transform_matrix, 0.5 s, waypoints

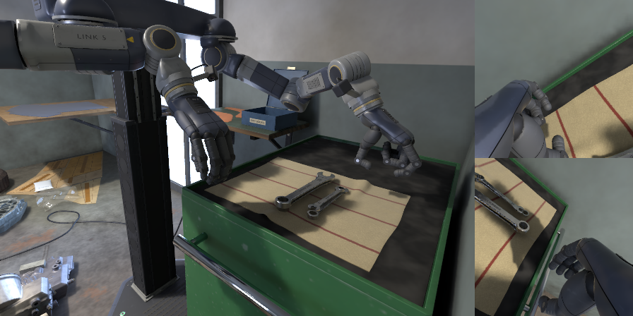R 438 -165 1042, 0 0 -100, 100 0 0, 42, tips 15 18 124, 21 75 125, 4 75 125, -13 75 122, -28 78 110. L 672 110 1020, 1 -7 -100, -100 -1 -1, 26, tips 16 -19 107, 16 -75 108, 7 -43 74, -10 -40 66, -21 -39 60. Base. Camera 771 -475 1233, -61 71 -34, 75 66 3
right matrix: 0.002 1.000 0.002 0.438 1.000 -0.002 0.003 -0.165 0.003 0.002 -1.000 1.042; gripper: 0.042; thumb: 0.015 0.018 0.124; index: 0.021 0.075 0.125; middle: 0.004 0.075 0.125; ring: -0.013 0.075 0.122; little: -0.028 0.078 0.110
left matrix: 0.005 -1.000 0.007 0.672 -0.997 -0.005 -0.073 0.110 0.073 -0.007 -0.997 1.020; gripper: 0.026; thumb: 0.016 -0.019 0.107; index: 0.016 -0.075 0.108; middle: 0.007 -0.043 0.074; ring: -0.010 -0.040 0.066; little: -0.021 -0.039 0.060
base: 0.000 0.000 0.000

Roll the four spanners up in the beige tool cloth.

right matrix: 0.002 1.000 0.002 0.438 1.000 -0.002 0.004 -0.166 0.004 0.002 -1.000 1.042; ring: -0.012 0.075 0.122
left matrix: -0.009 -1.000 0.005 0.689 -0.996 0.009 -0.084 0.133 0.084 -0.006 -0.996 1.022; index: 0.016 -0.075 0.107; middle: 0.007 -0.044 0.073; little: -0.021 -0.038 0.059
base: 0.000 -0.001 -0.001
